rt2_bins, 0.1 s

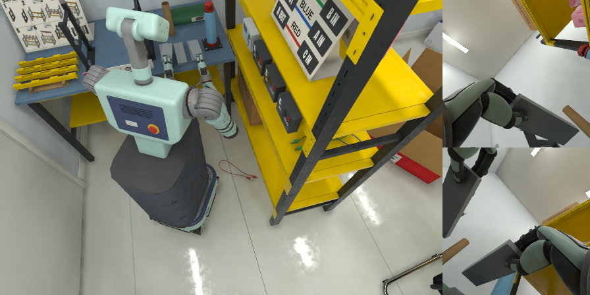R 546 -9 877, 86 51 0, 0 0 100, 9, tips 13 29 104, 18 50 105, 3 51 105. L 452 130 919, 86 51 0, 0 0 -100, 9, tips 12 -28 104, 18 -49 105, 3 -49 105. Base. Camera -488 -505 1829, 47 19 -86, 30 -95 -5

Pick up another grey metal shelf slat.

0 128 128 128 128 128 128 255 128 128 128 128 128 128 128 128 128 128 128 128 128 128 128 255 128 128 128 128 128 128 128 128 128 128 128 128
